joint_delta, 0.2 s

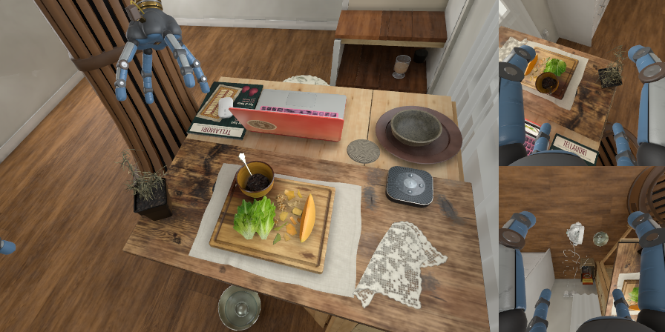R joints 59 49 -73 82 47 -98 -76, 703 -445 327, 0 0 -100, 0 100 0, 195, tips 0 -110 179, 109 0 179, 0 109 179, -109 0 179. L joints 4 -29 -21 136 -3 -65 122, 482 57 347, 65 -25 -72, 19 -86 47, 195, tips 0 110 179, 110 0 179, 0 -110 179, -110 0 179. Torso joints 633. Camera 1117 25 779, -58 18 -79, 45 88 -14

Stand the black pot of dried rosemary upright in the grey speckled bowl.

R500500500499500501500500 L456486450467397602615500t500500500i500500500r500500500
